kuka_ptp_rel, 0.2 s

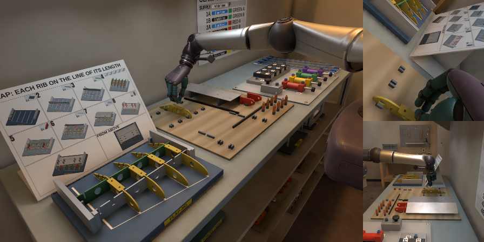R joints 28 88 74 30 -36 79 -96, 727 -41 80, 10 2 -99, 3 100 2, 1, tips 16 41 122, 23 57 124, 6 56 124, -10 42 57, -22 41 52. Torso joints 761. Base. Camera 76 590 444, 63 -62 -46, -72 -69 -7

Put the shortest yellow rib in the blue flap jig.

PTP_REL {A1 -2.92, A2 2.86, A3 0.37, A4 -5.67, A5 -1.33, A6 0.82, A7 -2.34}
GRIP(1.5)
SET_thumb({thumb_x -1.3, thumb_y -2.5, thumb_z 2.3})
SET_index({index_x 1.0, index_y -0.8, index_z 1.1})
SET_middle({middle_x 0.1, middle_y -0.6, middle_z 1.0})
SET_ring({ring_x 0.3, ring_y -1.5, ring_z 8.9})
SET_little({little_x 0.8, little_y -2.4, little_z 8.4})
